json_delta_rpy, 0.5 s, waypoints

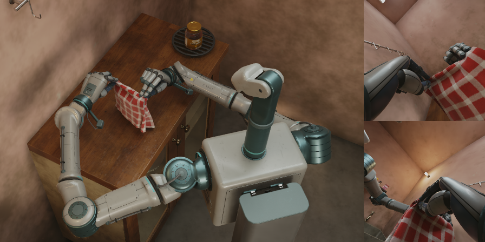R 433 226 1079, -59 79 -13, -10 9 99, 0, tips 16 43 122, 23 56 121, 7 53 125, -8 29 64, -17 31 56. L 515 318 1085, 59 -57 -58, -41 40 -82, 0, tips 18 -43 122, 23 -57 122, 6 -51 123, -8 -29 64, -17 -31 56. Camera -656 421 2358, 59 -18 -79, -27 -96 1

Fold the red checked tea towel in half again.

{"right": {"position": {"x": -14.0, "y": 13.6, "z": 9.6}, "rotation": {"roll": 0.0, "pitch": 0.1, "yaw": 0.0}, "thumb": {"thumb_x": 2.7, "thumb_y": 25.7, "thumb_z": -13.6}, "index": {"index_x": -1.2, "index_y": -7.9, "index_z": -2.7}, "middle": {"middle_x": -2.0, "middle_y": -17.6, "middle_z": -9.7}, "ring": {"ring_x": -0.4, "ring_y": 0.6, "ring_z": -1.2}, "little": {"little_x": 1.0, "little_y": 0.1, "little_z": 0.8}}, "left": {"position": {"x": -15.2, "y": 13.1, "z": 9.1}, "rotation": {"roll": 0.1, "pitch": 0.0, "yaw": 0.1}, "thumb": {"thumb_x": 1.6, "thumb_y": -27.8, "thumb_z": -15.2}, "index": {"index_x": -2.2, "index_y": 10.2, "index_z": -3.1}, "middle": {"middle_x": -1.7, "middle_y": 15.2, "middle_z": -8.7}, "ring": {"ring_x": -0.8, "ring_y": -0.6, "ring_z": -0.7}, "little": {"little_x": 0.5, "little_y": -0.1, "little_z": 1.0}}}
